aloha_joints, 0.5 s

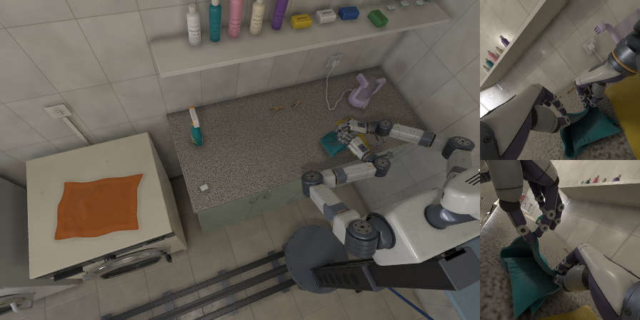R joints 62 56 -88 91 -17 23 89, 578 -144 42, 20 53 -82, 47 68 56, 0, tips 15 39 125, 22 52 126, 4 53 126, -12 47 122, -28 49 109. L joints 52 -3 -86 103 -21 -113 84, 496 -103 102, 55 10 -83, -82 -15 -56, 22, tips 25 -35 126, 21 -51 123, 4 -93 126, -12 -94 122, -28 -95 107. Torso joints 753. Base. Camera 123 729 1196, 37 -23 -90, -34 -94 10
[0.910, -0.045, -1.496, 1.793, -0.364, -1.966, 1.466, 0.23, 0.025, -0.035, 0.126, 0.021, -0.051, 0.123, 0.004, -0.093, 0.126, -0.012, -0.094, 0.122, -0.028, -0.095, 0.107, 1.090, 0.971, -1.534, 1.584, -0.297, 0.402, 1.560, 0.00, 0.015, 0.039, 0.125, 0.022, 0.052, 0.126, 0.004, 0.053, 0.126, -0.012, 0.047, 0.122, -0.028, 0.049, 0.109, 0.753, 0.000, 0.000, 0.000]

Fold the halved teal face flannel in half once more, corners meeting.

[0.878, -0.081, -1.477, 1.773, -0.414, -2.017, 1.446, 0.07, 0.025, -0.038, 0.125, 0.020, -0.047, 0.122, 0.004, -0.093, 0.126, -0.012, -0.094, 0.122, -0.028, -0.095, 0.107, 1.176, 0.994, -1.587, 1.651, -0.321, 0.364, 1.638, 0.00, 0.020, 0.075, 0.107, 0.019, 0.031, 0.117, 0.005, 0.043, 0.121, -0.012, 0.047, 0.122, -0.028, 0.050, 0.109, 0.753, 0.000, 0.000, 0.000]
